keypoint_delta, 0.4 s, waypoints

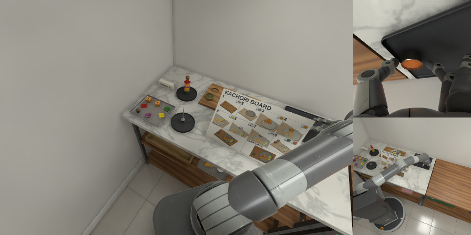R 874 786 499, 36 90 25, -57 0 82, 68, tips 0 -47 176, 30 124 158, 0 45 178, -30 125 157. Base. Camera 828, 0 77 64, 100 0 0

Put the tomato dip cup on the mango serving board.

R500501500496501506503501495t500505500i500501499m500495500r500500500 B500500500
